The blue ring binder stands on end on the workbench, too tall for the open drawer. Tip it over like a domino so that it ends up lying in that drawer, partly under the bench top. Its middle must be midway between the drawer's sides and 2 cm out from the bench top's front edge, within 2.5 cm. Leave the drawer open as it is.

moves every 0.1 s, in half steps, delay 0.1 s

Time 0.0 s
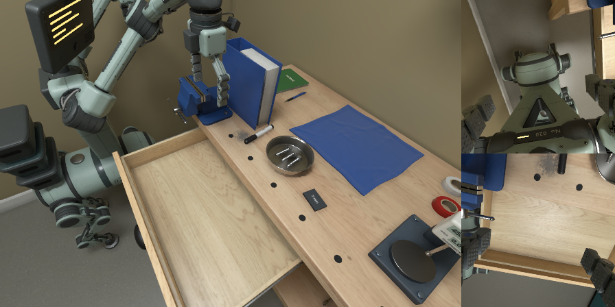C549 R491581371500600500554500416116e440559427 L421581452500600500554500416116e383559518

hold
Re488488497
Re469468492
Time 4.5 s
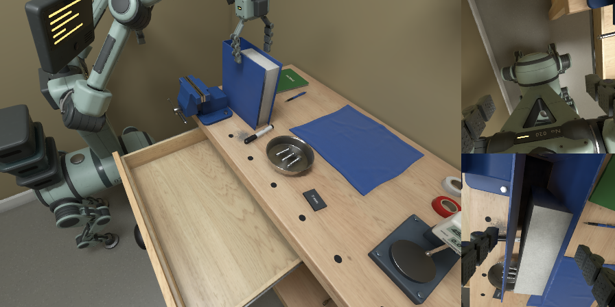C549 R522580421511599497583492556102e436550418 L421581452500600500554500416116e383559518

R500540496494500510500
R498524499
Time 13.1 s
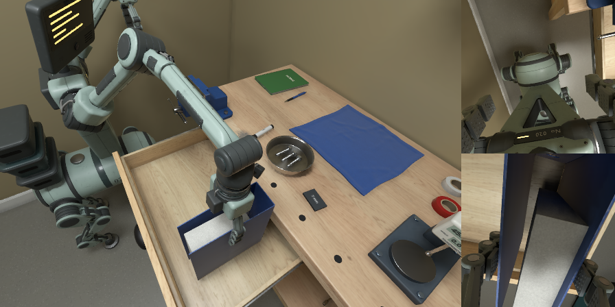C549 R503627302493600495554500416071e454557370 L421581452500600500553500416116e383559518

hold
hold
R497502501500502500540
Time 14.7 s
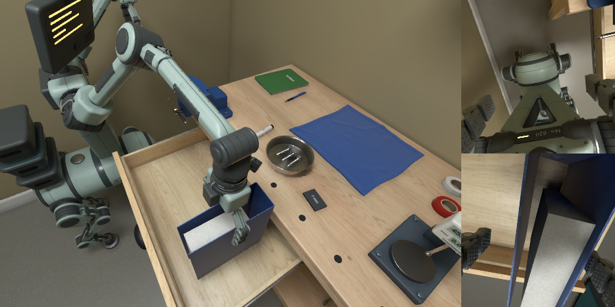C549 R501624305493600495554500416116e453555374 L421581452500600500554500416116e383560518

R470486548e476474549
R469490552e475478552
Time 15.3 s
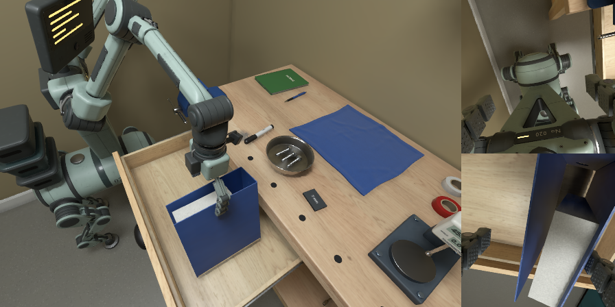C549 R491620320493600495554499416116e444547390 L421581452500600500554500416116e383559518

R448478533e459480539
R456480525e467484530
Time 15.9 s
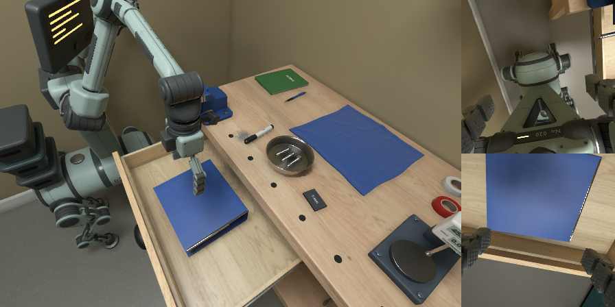C549 R479615329493600495554500416116e434542400 L421581452500600500554500416116e383559518

hold
hold
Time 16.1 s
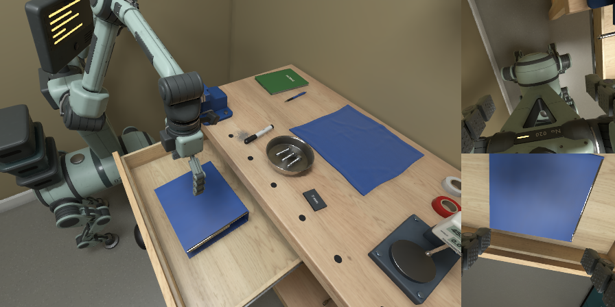C549 R479615329493600495554500416116e434542400 L421581452500600500554500416116e383559518

hold
R503502499
hold
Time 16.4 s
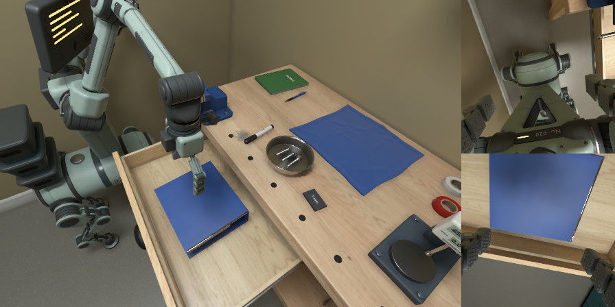C549 R479615329493600495554500416116e434542400 L421581452500600500554500416116e383559518

hold
hold
R491510494
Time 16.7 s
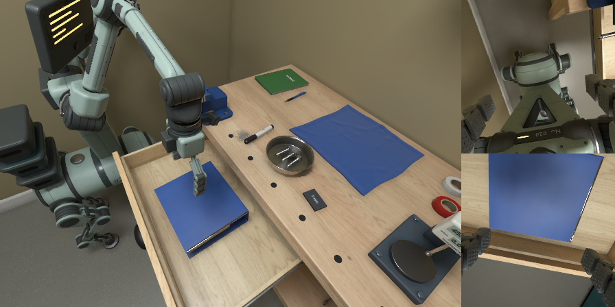C549 R479615329493600495554500416116e434542400 L421581452500600500554500416116e383559518

R478520489501500498500
R466530482501500496500
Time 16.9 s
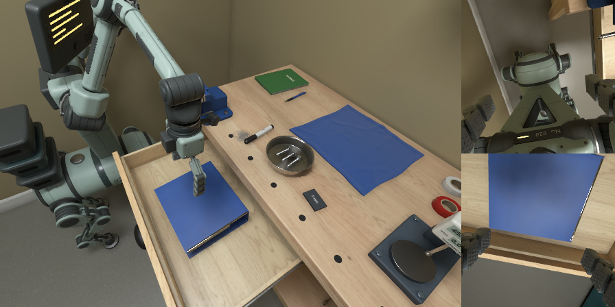C549 R478616328492600495554500416116e434542400 L421581452500600500554500416116e383559518

R454540475502500494500e483488483
R445552470504500495500e481484471
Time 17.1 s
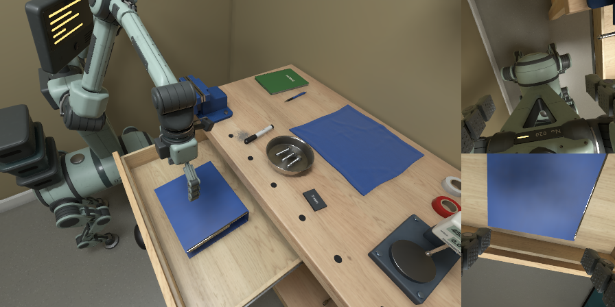C549 R474619326494600496554500416116e433541399 L421581452500600500554500416116e383559518

R440560467504500495500e484486466
R443564469501500496500e502496473
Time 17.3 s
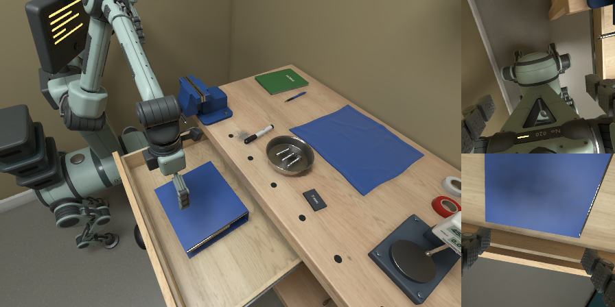C549 R468625323496600498554500416116e431540396 L421581452500600500554500416116e383560518

R450568474501500496500e518506475
R461572480
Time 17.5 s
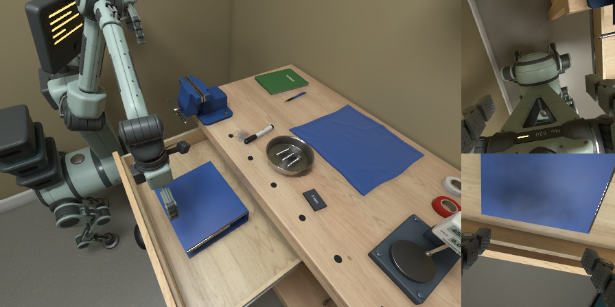C549 R462633320498600499554500416116e431539392 L421581452500600500554500416116e383559518

R471572486501500498500
R484572492
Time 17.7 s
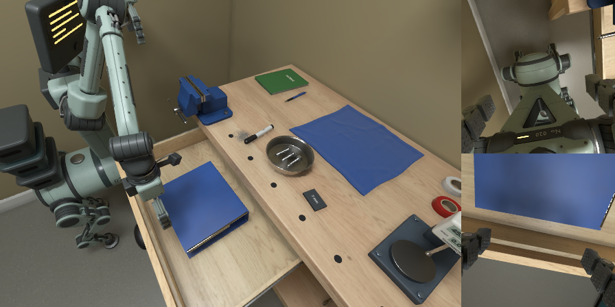C549 R457641317499600500554500416116e433540388 L421581452500600500554500416116e383559518

R491574494e518510460
R496574499e519512458
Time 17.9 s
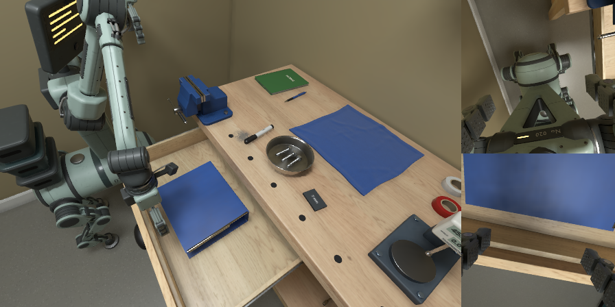C549 R455649316500600500554500416116e435540384 L421581452500600500554500416116e383559518

R500568500e519514462
R500552500
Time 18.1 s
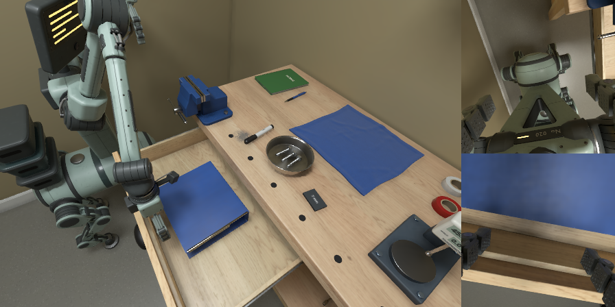C549 R455657316500600500554500416116e437542379 L421581452500600500554500416116e383559518

R500536500
R500516500
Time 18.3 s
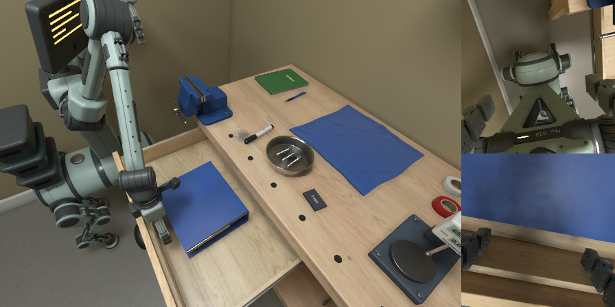C549 R455664316500600500554500416116e439544375 L421582452500600500554500416116e383560518

hold
R500500500
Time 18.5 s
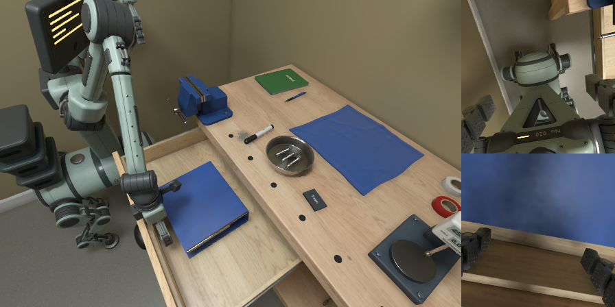C549 R455666316500600500554500416116e440544374 L421581452500600500554500416116e383559518

R500500500
R502500501
R513500510
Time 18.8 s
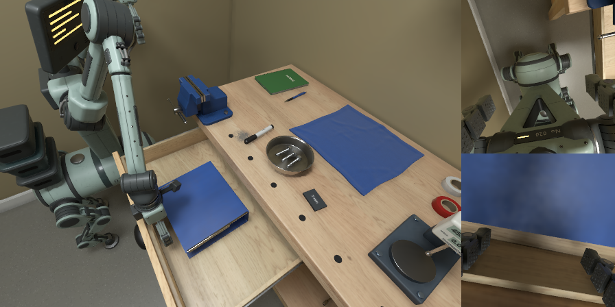C549 R455666316500600500554500416116e440544374 L421581452500600500554500416116e383559518

R528500517
R538500524
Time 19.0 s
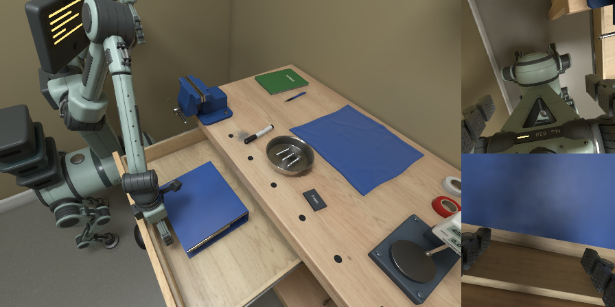C549 R456666317500600500554500416116e440544375 L421581452500600500554500416116e383559518

R543500528
R548500530
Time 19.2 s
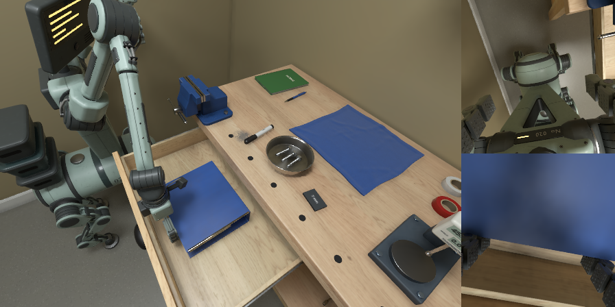C549 R460666319500600500554500416116e442545378 L421581452500600500554500416116e383559518

R548500530e510508523
R548500530
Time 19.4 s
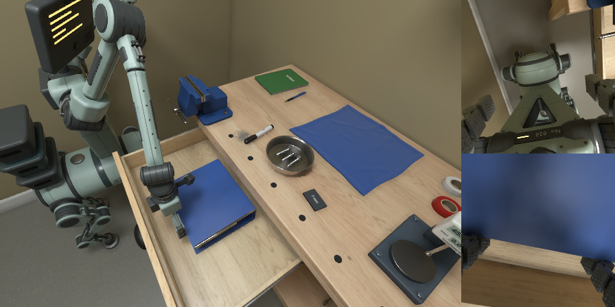C549 R465666322500600500554500416116e444547381 L421581452500600500554500416116e383559518

R547500529
R546500531
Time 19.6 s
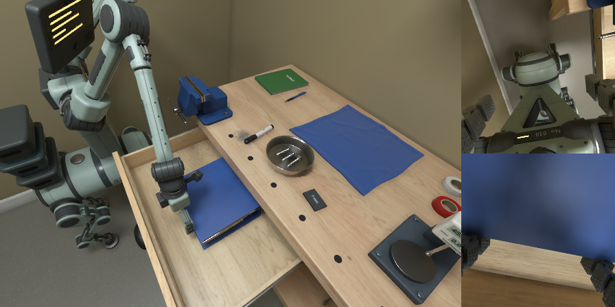C549 R470666326500600500554500416116e445548384 L421581452500600500554500416116e383560518

R547500529
R540500524
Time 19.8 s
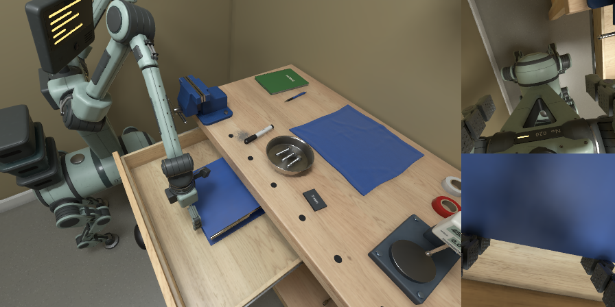C549 R475666329500600500554500416116e447549387 L421581452500600500554500416116e383559518

R533500520
R517500511
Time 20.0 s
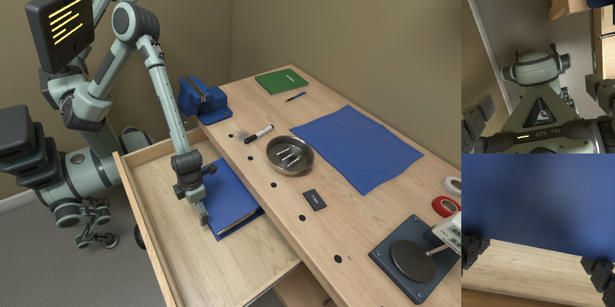C549 R480666332500600500554500416116e448551390 L421581452500600500554500416116e383559518

hold
R500500500
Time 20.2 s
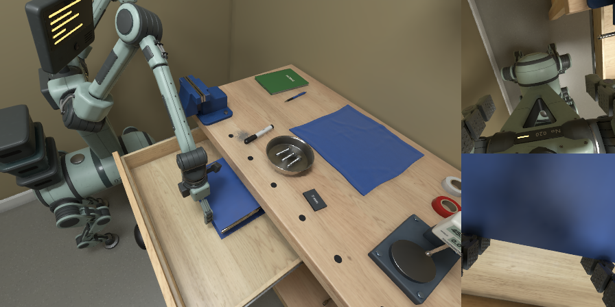C549 R482666333500600500554500416116e449552391 L421581452500600500554500416116e383559518

hold
R498498499
R490490494e490490494
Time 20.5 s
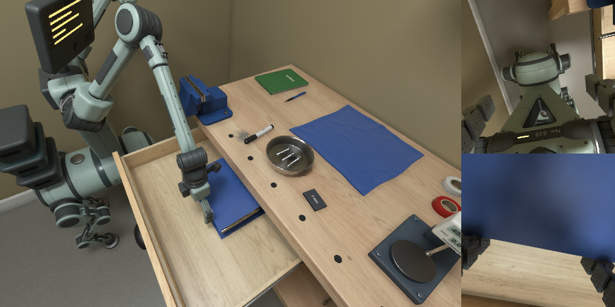C549 R482666333500600500554500416116e449552391 L421581452500600500554500416116e383560518

R479478487e483482493
R476458484e475478503
